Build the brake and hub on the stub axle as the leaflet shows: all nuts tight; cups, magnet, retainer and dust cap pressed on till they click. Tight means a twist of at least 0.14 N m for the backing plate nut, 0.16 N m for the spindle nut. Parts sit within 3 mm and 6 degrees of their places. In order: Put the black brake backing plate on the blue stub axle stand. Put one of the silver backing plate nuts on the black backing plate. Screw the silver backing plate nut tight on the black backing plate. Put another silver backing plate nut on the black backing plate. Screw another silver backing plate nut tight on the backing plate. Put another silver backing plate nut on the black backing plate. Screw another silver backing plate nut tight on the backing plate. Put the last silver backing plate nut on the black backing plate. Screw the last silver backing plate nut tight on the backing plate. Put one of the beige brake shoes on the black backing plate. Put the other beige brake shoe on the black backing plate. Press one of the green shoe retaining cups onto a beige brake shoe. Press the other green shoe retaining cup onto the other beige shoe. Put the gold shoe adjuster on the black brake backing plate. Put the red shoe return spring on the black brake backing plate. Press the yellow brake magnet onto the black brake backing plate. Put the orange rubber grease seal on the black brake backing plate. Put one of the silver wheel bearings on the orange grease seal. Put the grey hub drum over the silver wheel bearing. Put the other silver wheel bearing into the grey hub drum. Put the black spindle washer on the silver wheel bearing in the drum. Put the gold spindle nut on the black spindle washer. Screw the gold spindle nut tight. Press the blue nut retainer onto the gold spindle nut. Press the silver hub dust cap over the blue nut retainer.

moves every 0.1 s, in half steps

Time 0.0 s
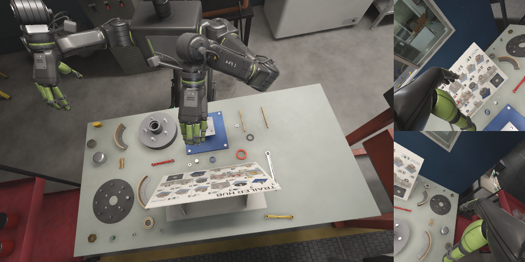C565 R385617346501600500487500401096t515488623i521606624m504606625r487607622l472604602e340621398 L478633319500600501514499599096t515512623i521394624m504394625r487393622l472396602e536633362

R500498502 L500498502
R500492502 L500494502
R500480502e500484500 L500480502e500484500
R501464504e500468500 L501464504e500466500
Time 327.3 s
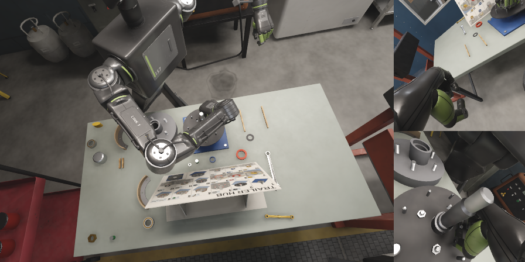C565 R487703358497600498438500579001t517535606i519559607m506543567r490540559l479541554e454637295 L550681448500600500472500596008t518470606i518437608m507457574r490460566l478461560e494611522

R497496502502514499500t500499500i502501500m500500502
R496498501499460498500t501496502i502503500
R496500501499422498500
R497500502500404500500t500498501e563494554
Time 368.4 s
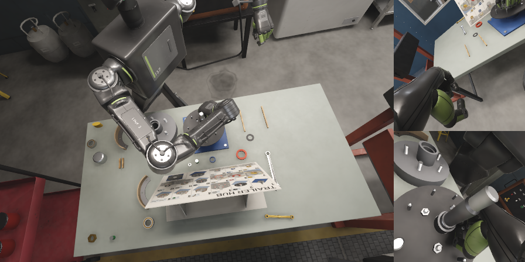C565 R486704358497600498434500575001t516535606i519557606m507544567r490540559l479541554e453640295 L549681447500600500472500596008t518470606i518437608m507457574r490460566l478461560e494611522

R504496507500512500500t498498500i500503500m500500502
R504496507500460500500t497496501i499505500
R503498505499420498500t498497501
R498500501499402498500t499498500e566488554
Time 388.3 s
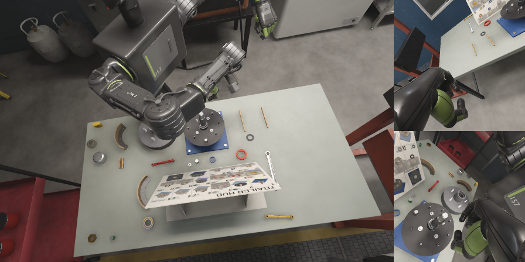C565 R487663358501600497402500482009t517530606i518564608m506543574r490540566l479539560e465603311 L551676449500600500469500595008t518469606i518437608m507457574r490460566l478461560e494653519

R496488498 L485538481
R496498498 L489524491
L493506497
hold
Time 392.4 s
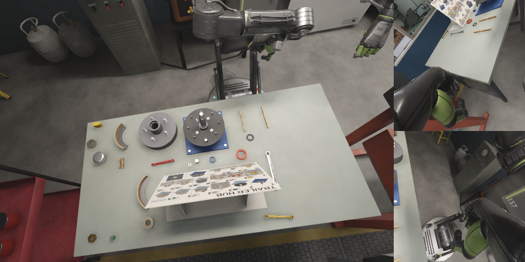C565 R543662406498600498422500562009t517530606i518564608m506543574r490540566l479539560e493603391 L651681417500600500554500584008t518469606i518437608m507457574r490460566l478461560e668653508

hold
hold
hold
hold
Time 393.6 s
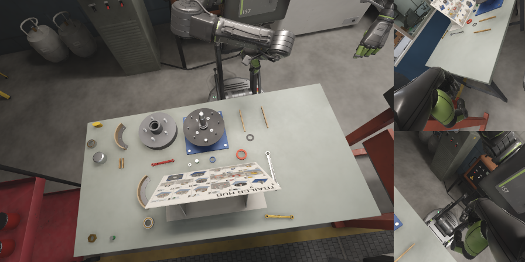C565 R530659390498600499461500592010t517529606i518565608m506544574r490540566l479539560e477600393 L651681417500600500554500584008t518469606i518437608m507457574r490460566l478461560e668654507

R454508448500560500500e447514507
R452508450500560500500
R452508450500560500500
R452508450500560500500
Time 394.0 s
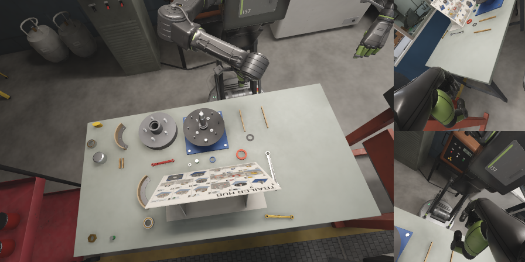C565 R520662378497600501506499600010t517529606i518565608m506544574r490540566l479539560e466604395 L651681417500600500554500584008t518469606i518437608m507457574r490460566l478461560e668654507

R454508450498560500500
R454508450498560500500
R452508450500560500500e462510515
R452508450500560500500e466506516
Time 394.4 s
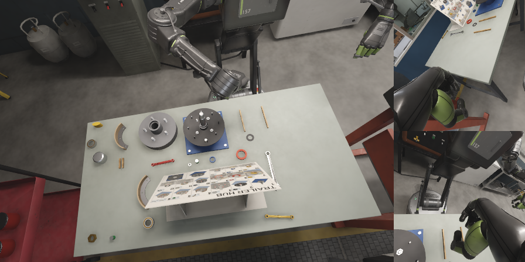C565 R511664367498600502550500587010t517529606i518565608m506544574r490540566l479539560e456607397 L651681417500600500554500584008t518469606i518437608m507457574r490460566l478461560e668654507

R454506450500560500500
R454508450498560500500
R452508450498560500500
R452508450500560500500
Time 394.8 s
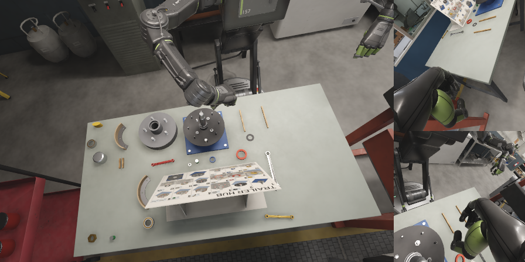C565 R501666355499600503583500556010t517529606i518565608m506544574r490540566l479539560e449610401 L651681417500600500554500584008t518469606i518437608m507457574r490460566l478461560e668654507

R454508450500560500500
R454508450498560500500
R454506452498560500500
R454506450498560500500
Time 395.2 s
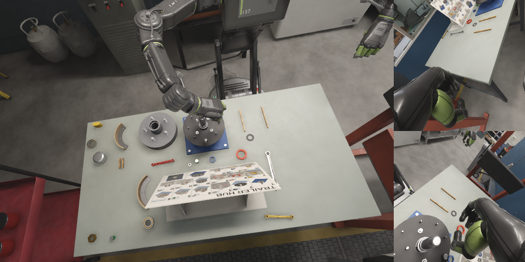C565 R492668344500600503599500514010t517529606i518565608m506544574r490540566l479539560e443613404 L651681417500600500554500584008t518469606i518437608m507457574r490460566l478461560e668654507

R454508450498560500500
R454508450500560500500
R454506452500560500500
R454506450498560500500
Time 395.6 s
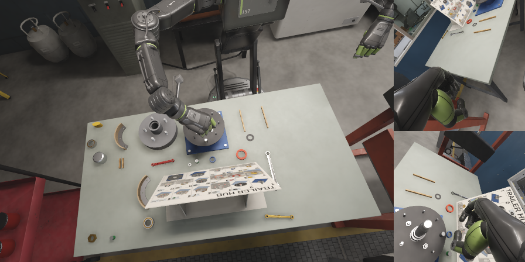C565 R482670332501600504595500468010t517529606i518565608m506544574r490540566l479539560e439614407 L651681417500600500554500584008t518469606i518437608m507457574r490460566l478461560e668654507

R454506450498560500500
R454508450498560500500
R456510452498560500500
R457516454498560500500
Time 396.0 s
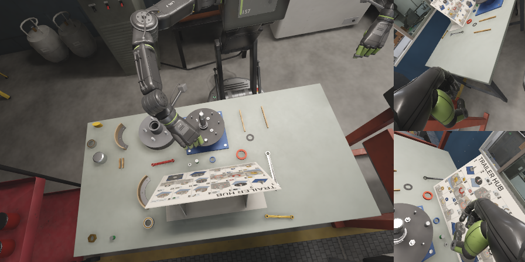C565 R473672321503600502571500430010t517529606i518565608m506544574r490540566l479539560e438615408 L651681417500600500554500584008t518469606i518437608m507457574r490460566l478461560e668654507

R459524455498560500500
R467536462500560500500
R472548468500560500500e511504489
R481556477498560502500e507512493
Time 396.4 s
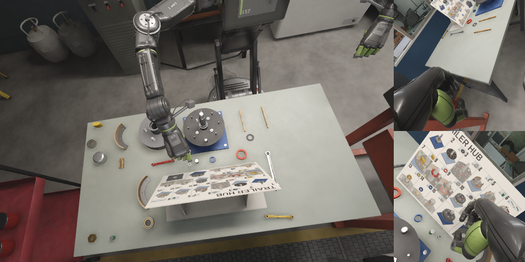C565 R465681312503600501533500406010t517529606i518565608m506544574r490540566l479539560e440615406 L651681417500600500554500584008t518469606i518437608m507457574r490460566l478461560e668654507

R490562487498560502500e509516489
R497564496500558500500e516514484
R502566500500558498500e520516482
R504566502500558500500e523530479
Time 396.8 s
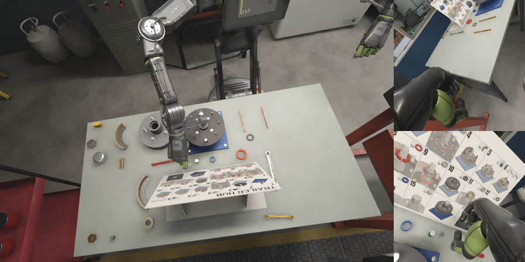C565 R464696311503600500489500401010t517529606i518565608m506544574r490540566l479539560e442619403 L651681417500600500554500584008t518469606i518437608m507457574r490460566l478461560e668653507

R502568502500560500500e525544479
R500564502500558500500e527548477
R500560502498552500500
R500558502498534500500
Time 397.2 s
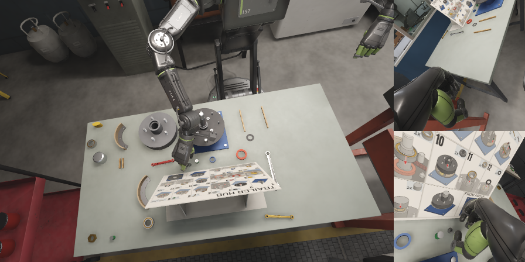C565 R465710311503600498452500412010t517529606i518565608m506544574r490540566l479539560e448628399 L651681417500600500554500584008t518469606i518437608m507457574r490460566l478461560e668654507

R500554502500514500500
R498532502
hold
hold
hold
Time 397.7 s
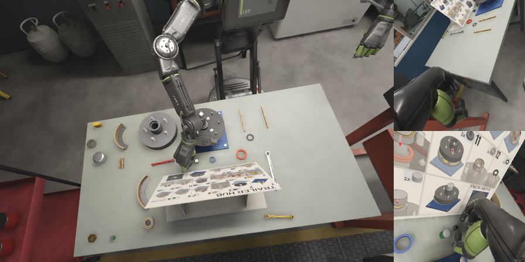C565 R465716311502600498449500414010t517529606i518565608m506544574r490540566l479539560e452633397 L651681417500600500554500584008t518469606i518437608m507457574r490460566l478461560e668654507

R494516501
R488534499
R490530499
R496512500
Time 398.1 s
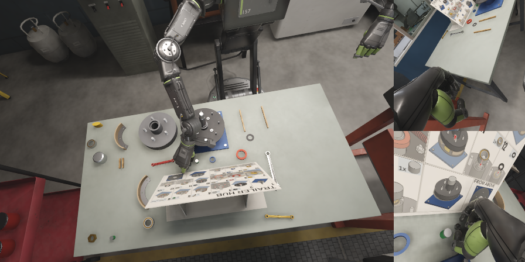C565 R463721310502600499449500414010t517529606i518565608m506544574r490540566l479539560e453636397 L651681417500600500554500584008t518469606i518437608m507457574r490460566l478461560e668654507

R500506502
R500506504
R500508502
R500508502
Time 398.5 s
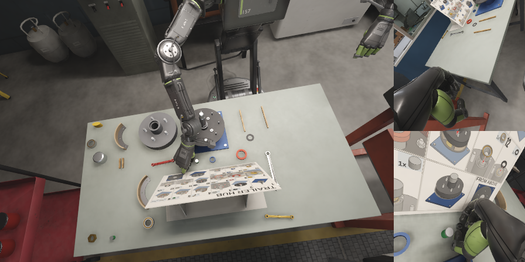C565 R463723310502600498449500414010t517529606i518565607m506544574r490540566l479539560e454638397 L651681417500600500554500584008t518469606i518437608m507457574r490460566l478461560e668654507

R500508502
hold
Ri499501501
hold
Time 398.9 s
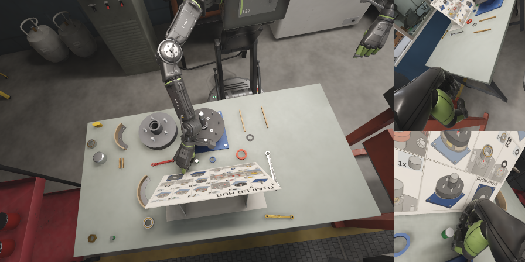C565 R463723310502600498449499414010t517529606i518565607m506544574r490540566l479539560e454638397 L651681417500600500554500584008t518469606i518437608m507457574r490460566l478461560e668653507

Rt501499501
R500504502
R502502502t501504501i500496501
R502502500
R500502502
Rt500503500i501495500
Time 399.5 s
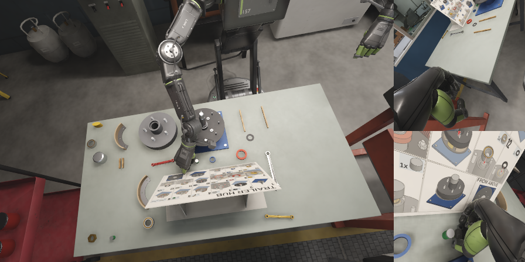C565 R464723310503600498449500414004t518533606i518561608m506544574r490540566l479539560e454638397 L651681417500600500554500584008t518469606i518437608m507457574r490460566l478461560e668653507

hold
Rt500502500i501495500
Rt500499499i500500499
Rt500502498i500498498m500500498r500501498l500500498
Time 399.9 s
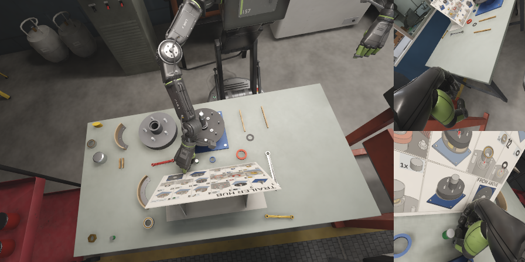C565 R464723310503600498449500414002t518533606i519559607m506544574r490540566l479539559e454638397 L651681417500600500554500584008t518469606i518437608m507457574r490460566l478461560e668654507

Rt501504497i501496497m500500497r500500497
R498494504m500500497l501500497
R498488504t501505498i501495499m500500497r500500497
R498482502m500500497r500500497l501500498
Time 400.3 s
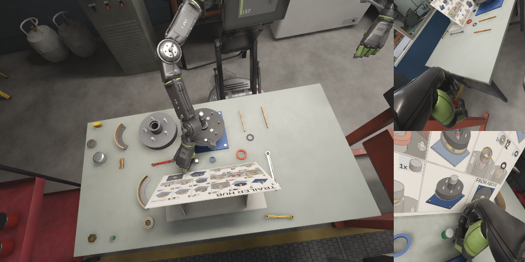C565 R463721310502600498449500414001t518534606i519558607m506544570r491540562l479539556e454637397 L651681417500600500554500584008t518469606i518437608m507457574r490460566l478461560e668654507

R500480502t500505498i500494498m500500497r500500497l500500498
R500474500t500506498m500500497r500500497l500500498
R500470500e498476500
R500468502m500500497r499501498l500501498e496476500
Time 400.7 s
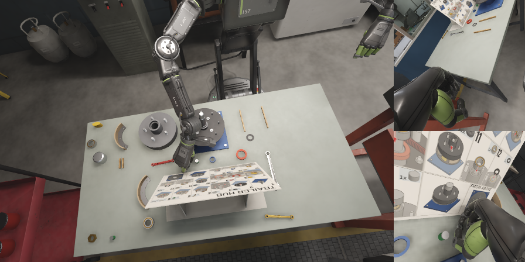C565 R464716310502600498449500414001t518534606i518558608m506544566r491540559l479540554e452634397 L651681417500600500554500584008t518469606i518437608m507457574r490460566l478461560e668654507

R500468502
R498480504
Ri501494497m500501498r500501498l500501498
hold
hold
